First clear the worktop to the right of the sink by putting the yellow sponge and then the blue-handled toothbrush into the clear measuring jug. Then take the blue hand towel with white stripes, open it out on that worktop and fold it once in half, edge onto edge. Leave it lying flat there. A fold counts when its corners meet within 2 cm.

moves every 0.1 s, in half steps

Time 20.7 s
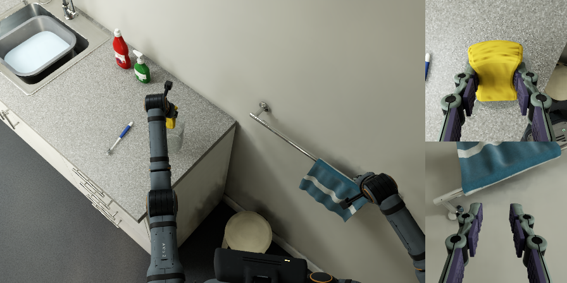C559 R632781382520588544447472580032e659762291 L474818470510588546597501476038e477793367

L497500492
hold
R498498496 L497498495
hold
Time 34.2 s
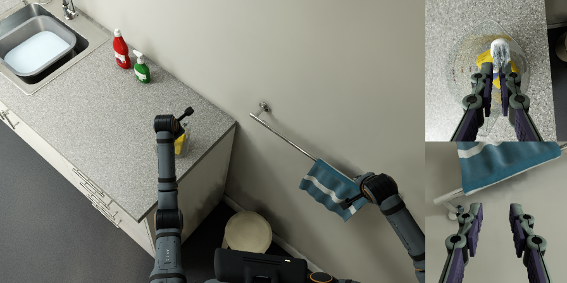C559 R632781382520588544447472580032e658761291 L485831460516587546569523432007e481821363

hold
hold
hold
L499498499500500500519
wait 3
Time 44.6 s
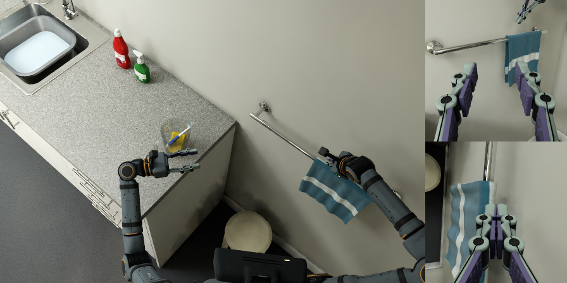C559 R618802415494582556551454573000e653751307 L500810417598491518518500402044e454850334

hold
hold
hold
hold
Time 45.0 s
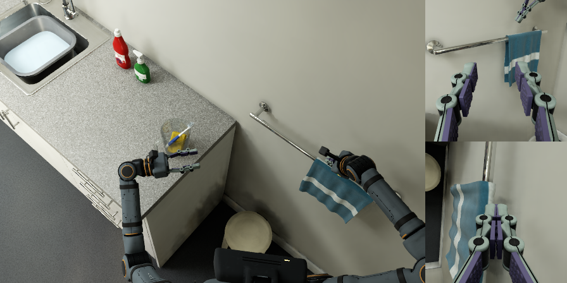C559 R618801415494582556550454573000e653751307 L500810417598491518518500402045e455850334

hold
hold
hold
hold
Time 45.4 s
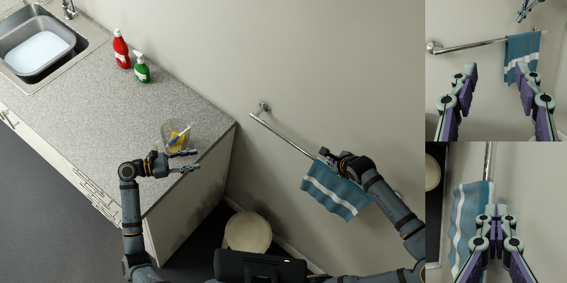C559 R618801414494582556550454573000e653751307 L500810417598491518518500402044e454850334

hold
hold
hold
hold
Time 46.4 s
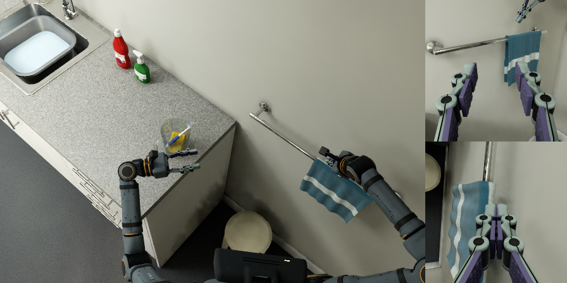C559 R618801415494582556550454573000e653751307 L500810417598491518518500402045e454850334

R500502497
R500508497499502501500
R500516497499506501500
R499528499497510503500
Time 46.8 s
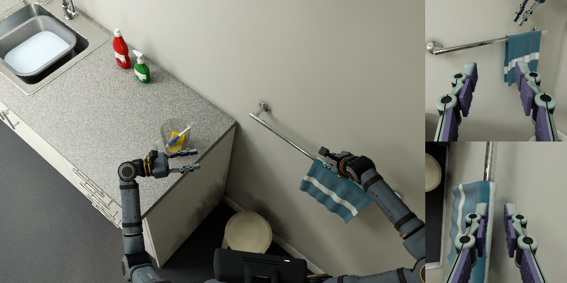C559 R618802415494583556551454573018e653751308 L500810417598491518518500402045e454850334

R497538500497512503500
R497544503496512504500
R498548506496510504500
R498548511497508503500
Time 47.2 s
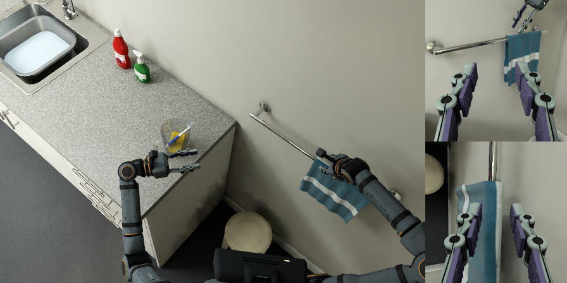C559 R617810416496584554557457570033e653752311 L500810417598491518518500402045e454850334

R498546517
R498542520
R497536521501498499500
R498530520
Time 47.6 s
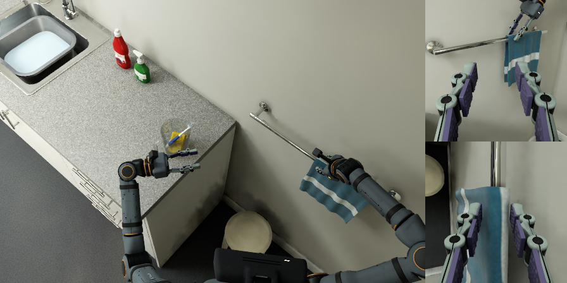C559 R617818420496584554558458569033e651750316 L500810417598491518518500402045e454850334

R498522517
R499512510
hold
hold
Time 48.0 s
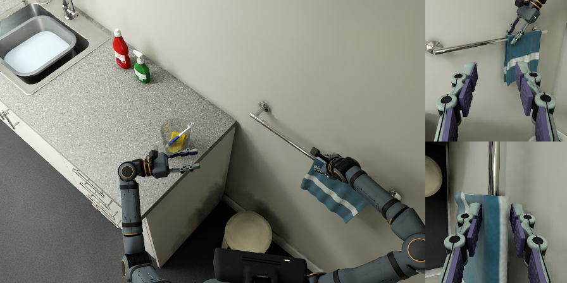C559 R617821422496584554558458570033e648748319 L500810417598491518518500402045e454850333

hold
hold
hold
hold
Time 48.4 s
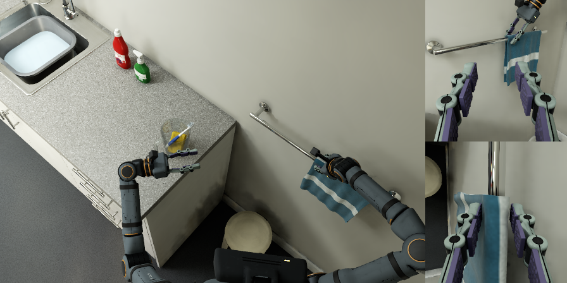C559 R617821422496584554558457570033e648748319 L500810417598491518518500402045e454850333

R498498496500500500467
hold
hold
hold
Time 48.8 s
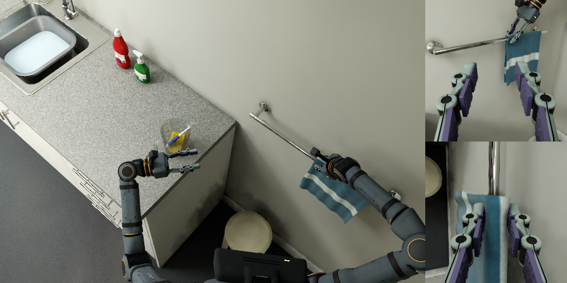C559 R617821422496584554558458570022e648748319 L500810417598491518518500402045e454850334

hold
hold
hold
hold
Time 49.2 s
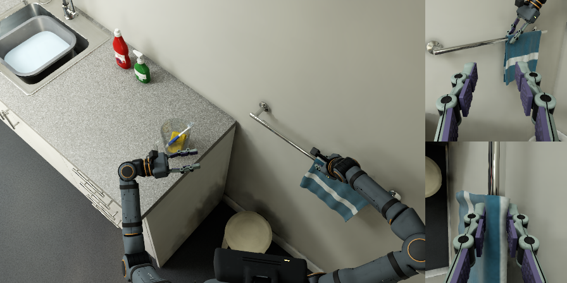C559 R617821422496584554558457570021e648748319 L500810417598491518518500402045e454850334

hold
hold
R500494494
R501490490
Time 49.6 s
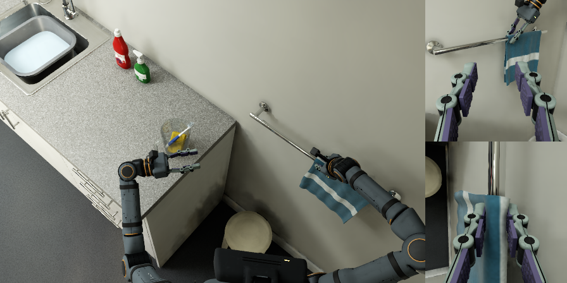C559 R617821422496584554558457570021e648748319 L500810417598491518518500402045e454850333

R501486487
R502482486
R502478483
R500474482
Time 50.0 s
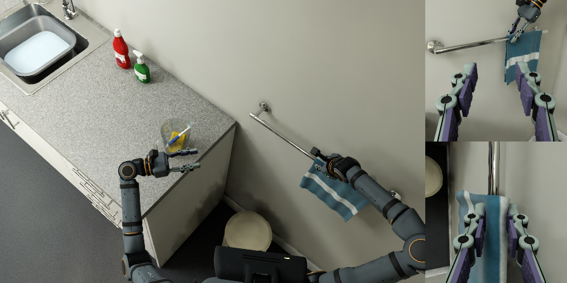C559 R617821422496584554558458570021e650749318 L500811418598491518518499402044e454850333

R502472480
R500470479
R501468477 L496494489
R500466476
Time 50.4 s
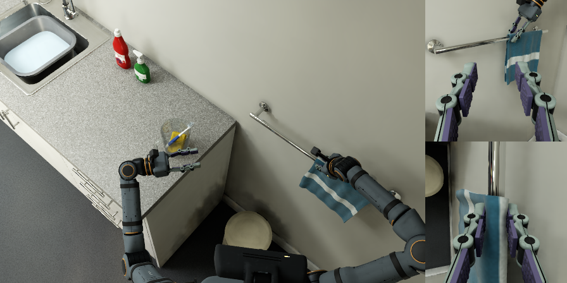C559 R617820421496585553558458570021e651750317 L500811418598491518518499402044e454850333

R500468479
R500474482
R500476482
R500478484
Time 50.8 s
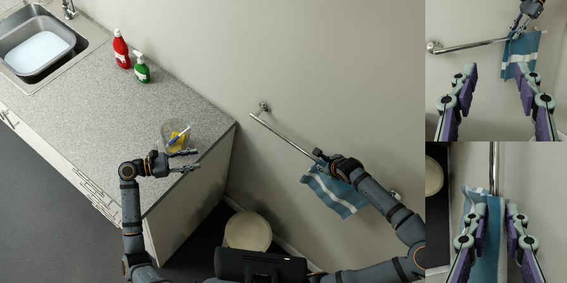C559 R617817420496584554558458570020e652751314 L500810417598491518518500402044e454850333

R503486487
R507500498
R506498500 L503502505
hold
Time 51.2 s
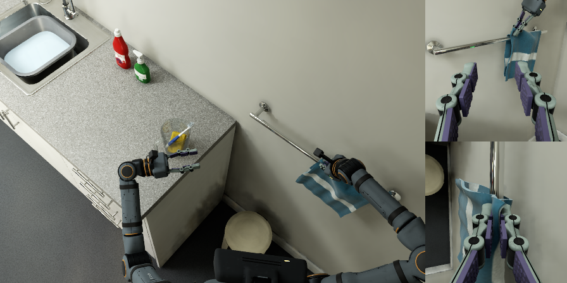C559 R617814418496584554558458570005e652751313 L500810417598491518518500402045e455850334

hold
hold
R500498497
hold
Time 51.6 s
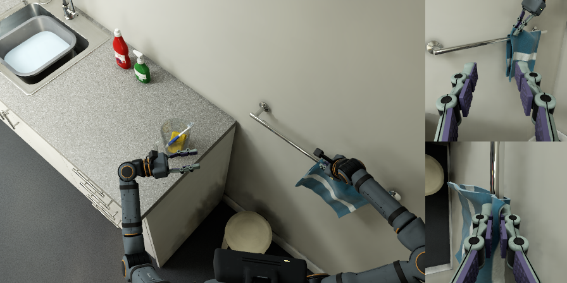C559 R617814418496584554558458570005e652751313 L500810417598491518518500402044e454850333

hold
hold
hold
hold
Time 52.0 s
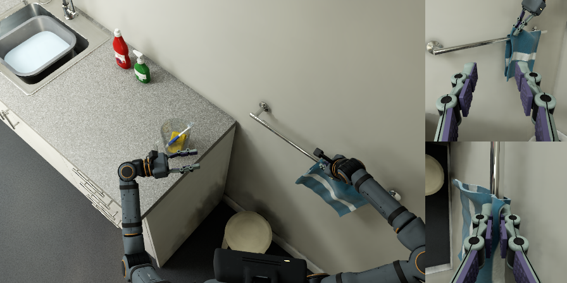C559 R617814418496584554558458570005e652751313 L500810417598491518518500402045e454850333

hold
hold
R501486496503496500500
R501470496504492498500
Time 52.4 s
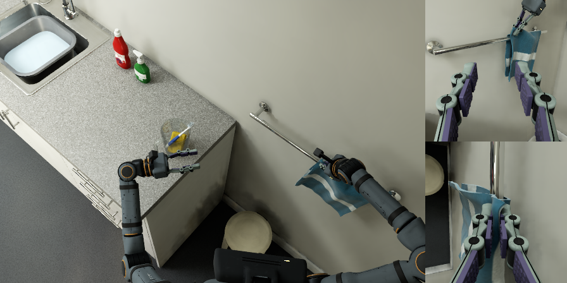C559 R617814418496584554558458570005e652751313 L500810417598491518518500402045e454850333

R499450492507484495500
R499432489509478492500
R495412485512472489500
R493398481515468489500
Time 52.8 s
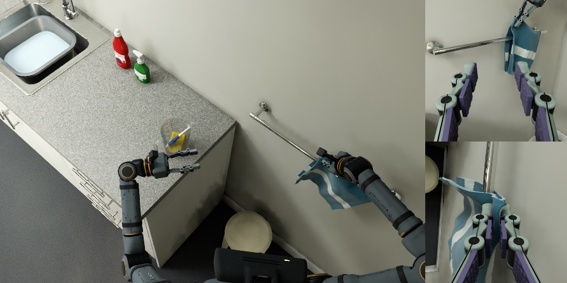C559 R617803416493581558547452574005e654752308 L500810417598491518518500402045e454850333

R490388478516464488500 L499498499
R487386478521462489500 L499498499
R486384477524460491500
R483384474528460493500
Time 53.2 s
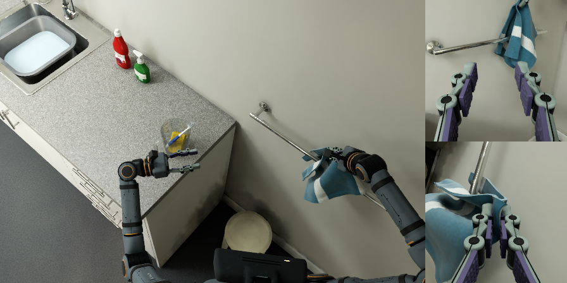C559 R615784413485575564527441576005e652750300 L500810417598491518518500402044e455850334

R478384470532460497500
R474386466537460498500
R468392464537462501500
R464398463538462502500
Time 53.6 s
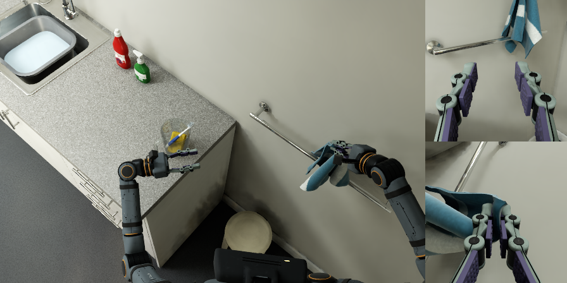C559 R611764408471562573509426567005e655754294 L500810417598491518518500402044e455850334

R457406464536464505500
R454414465534464506500
R454428467530468505500
R457440470526474507500
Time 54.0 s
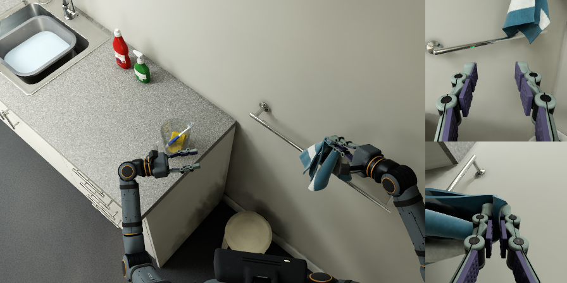C559 R605751403456548576499415553005e656758290 L500810417598491518518500402045e455850334

R465456477520480504500
R472468483514486505500
R482482490509490502500
hold
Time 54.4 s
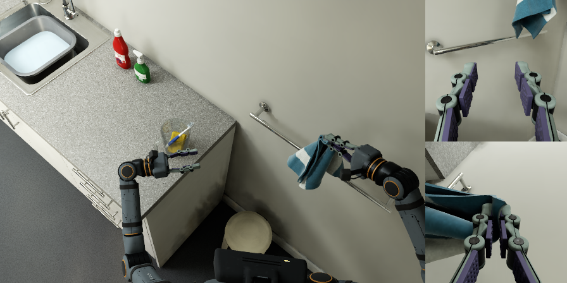C559 R598743399446538575496410543005e656758289 L500810417598491518518500402045e455850334

hold
hold
hold
hold
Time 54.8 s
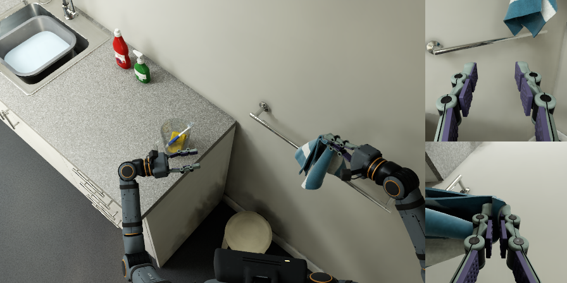C559 R598743399445537575495409542005e656758289 L500810417598491518518500402044e455850334

hold
hold
hold
hold
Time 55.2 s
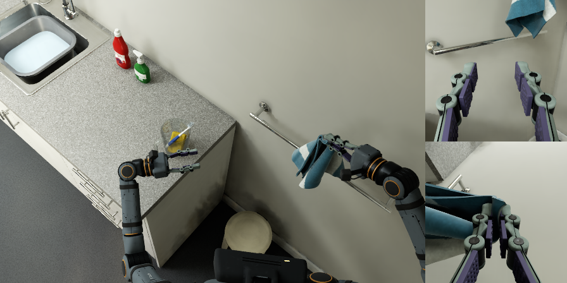C559 R598743399445537575495409542005e656758289 L500810417598491518518500402045e455850334

hold
hold
hold
hold
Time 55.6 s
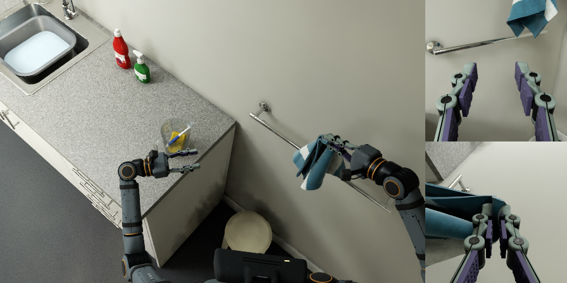C559 R598743399445538575495409542005e656758289 L500810417598491518518500402045e455850334

hold
hold
hold
hold
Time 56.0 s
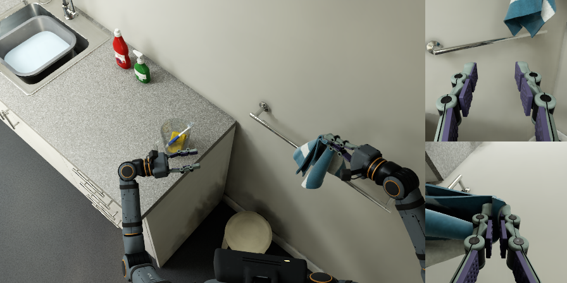C559 R598743399445538575495409542005e656758289 L500810417598491518518500402045e455850334

hold
hold
hold
hold
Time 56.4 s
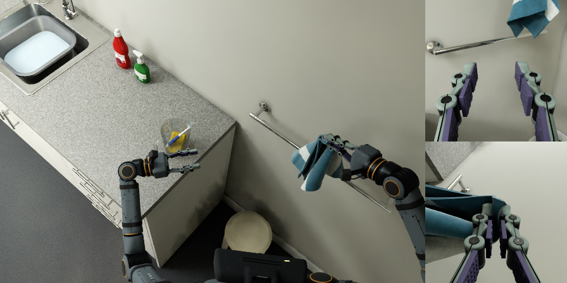C559 R598743399445538575495409542005e656758289 L500810417598491518518500402045e455850334

hold
hold
hold
hold
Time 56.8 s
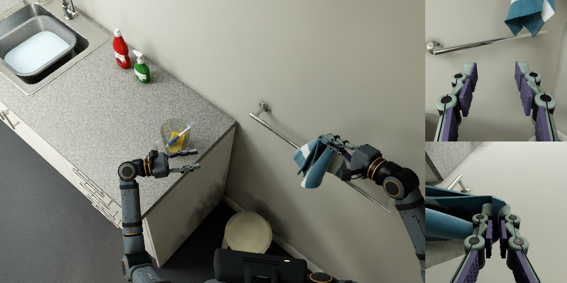C559 R598743399445538575495409542005e656758289 L500810417598491518518500402045e455850334

hold
hold
hold
hold
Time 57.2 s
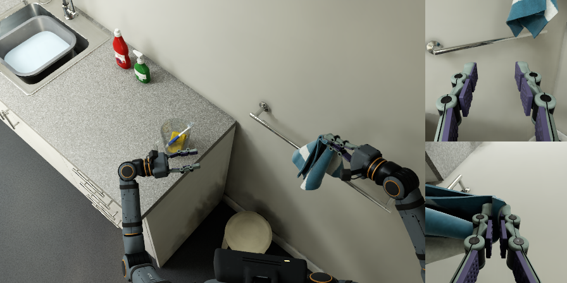C559 R598743399445538575495409542005e656758289 L500810417598491518518500402045e455850334

hold
hold
hold
hold
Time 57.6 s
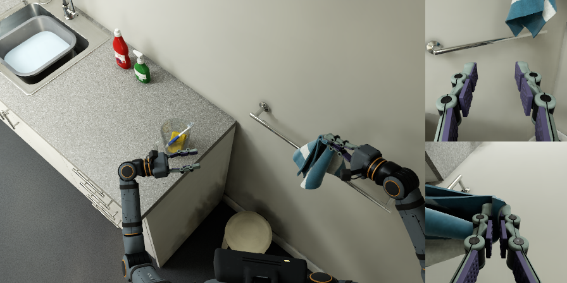C559 R598743399445538575495409542005e656758289 L500810417598491518518500402045e455850334

hold
hold
hold
hold
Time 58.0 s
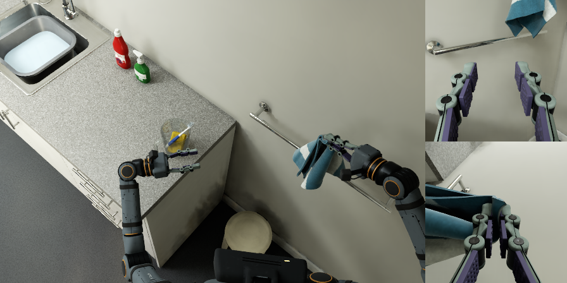C559 R598743399445538575495409542005e656758289 L500810417598491518518500402045e455850334

hold
hold
hold
hold
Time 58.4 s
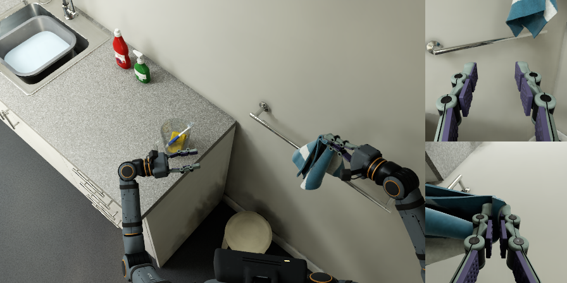C559 R598743399445538575495409542005e656758289 L500810417598491518518500402045e455850334

hold
hold
hold
hold
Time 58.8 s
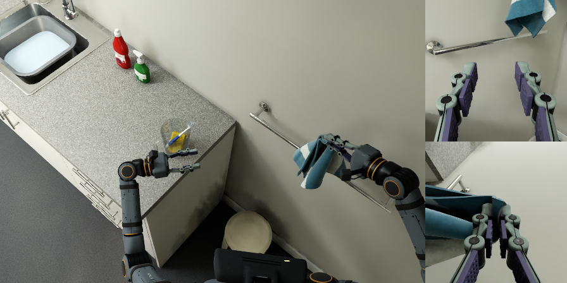C559 R598743399445538575495409542005e656758289 L500810417598491518518500402045e455850334

hold
hold
hold
hold
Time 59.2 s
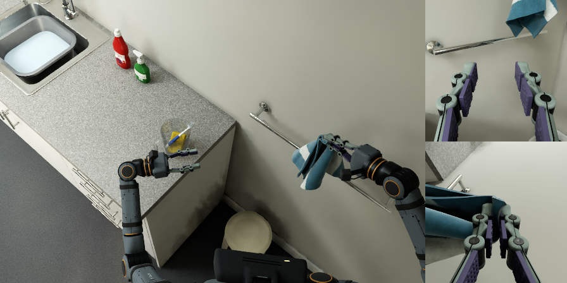C559 R598743399445538575495409542005e656758289 L500810417598491518518500402045e455850334

hold
hold
hold
hold
hold
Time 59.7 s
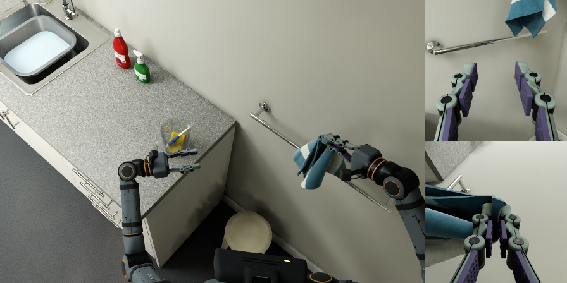C559 R598743399445538575495409542005e656758289 L500810417598491518518500402045e455850334

hold
hold
hold
R498498496
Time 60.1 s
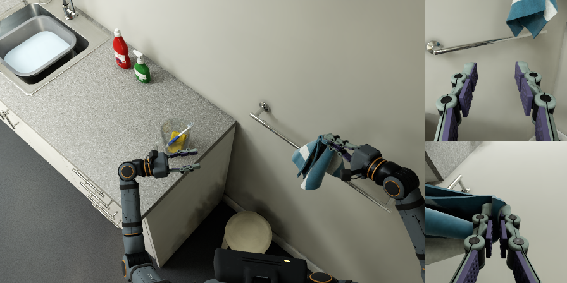C559 R598743399445538575495409542005e656758289 L500810417598491518518500402045e455850334

hold
hold
hold
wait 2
L498494493501508496500
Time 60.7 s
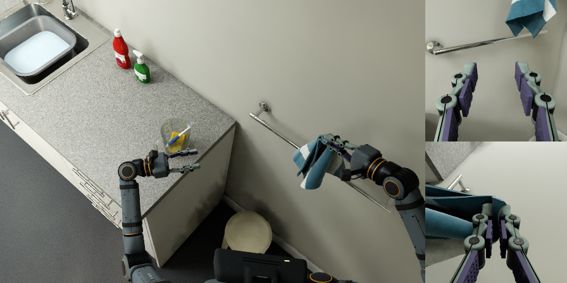C559 R598743399445538575495409542005e656758289 L500810417598491518518500402045e455850334

L499492489501516490500
L500488484500524484500
L503484481502530480500
L503482479501534477500
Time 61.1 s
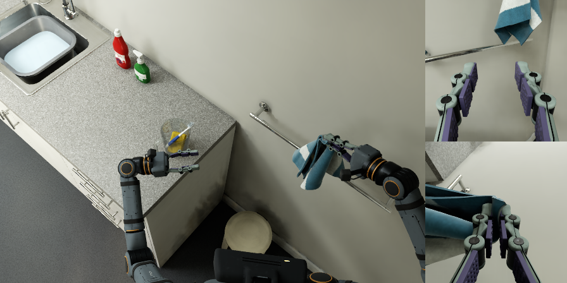C559 R598743399445538575495409542005e656758289 L500809415598483506506499400044e457849337

L503482479501536477500
L503486481502530483500
L502488486501522487500
L501492490501512493500
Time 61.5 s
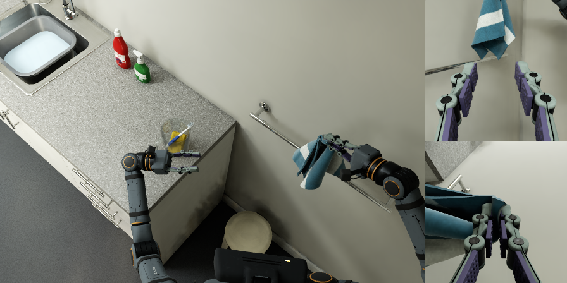C559 R598743399445538575495409542005e656758289 L500807413596473490489500401044e461846342

hold
hold
hold
hold
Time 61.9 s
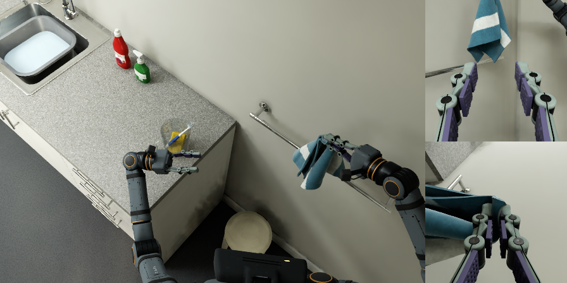C559 R598743399445537575495409542005e656758289 L501806412595471486485500401044e462845343

hold
hold
R501500490500498500500
R503502481500494500500 L500500500
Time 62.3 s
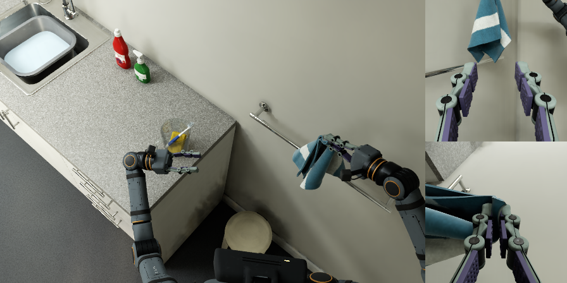C559 R598743399445538574495410542005e657759289 L501806412595471486485500401045e462845343

R505504473503490500500 L501500501500498500500
R508506467504486498500 L506500502499496501500
R506508466504486498500 L506500502499494501500
R502508467505486497500 L506500505499494501500
